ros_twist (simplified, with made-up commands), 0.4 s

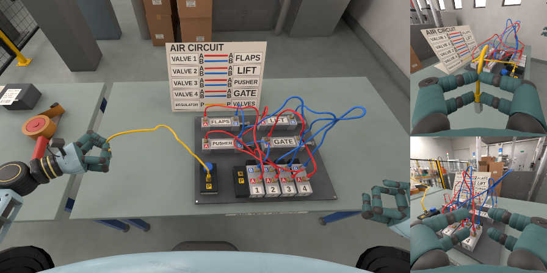R 285 -426 1057, 89 45 -10, 45 -89 0, 26, tips 19 -21 109, 19 21 109, -19 21 109, -19 -21 109. L 405 270 1053, 55 -81 -22, -83 -56 0, 0, tips 19 7 108, 19 -8 109, -19 -12 108, -19 9 106. Base. Head 0 57. Camera 121 -1 1540, 54 0 -84, 0 -100 0

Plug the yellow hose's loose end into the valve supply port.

right_twist: {linear: {x: 0.000, y: 0.000, z: 0.000}, angular: {x: 0.00, y: 0.00, z: 0.00}}
right_gripper: {position: 0.026}
right_thumb: {thumb_x: 0.000, thumb_y: 0.000, thumb_z: 0.000}
right_index: {index_x: 0.000, index_y: 0.000, index_z: 0.000}
right_middle: {middle_x: 0.000, middle_y: 0.000, middle_z: 0.000}
right_ring: {ring_x: 0.000, ring_y: 0.000, ring_z: 0.000}
left_twist: {linear: {x: -0.005, y: -0.002, z: 0.010}, angular: {x: -0.05, y: -0.03, z: 0.04}}
left_gripper: {position: 0.000}
left_thumb: {thumb_x: 0.000, thumb_y: 0.000, thumb_z: 0.000}
left_index: {index_x: 0.000, index_y: 0.000, index_z: 0.000}
left_middle: {middle_x: 0.000, middle_y: 0.000, middle_z: 0.000}
left_ring: {ring_x: 0.000, ring_y: 0.000, ring_z: 0.000}
cmd_vel: {linear: {x: 0.000, y: 0.000}, angular: {z: 0.000}}
head: {pan: 0.00, tilt: 0.00}
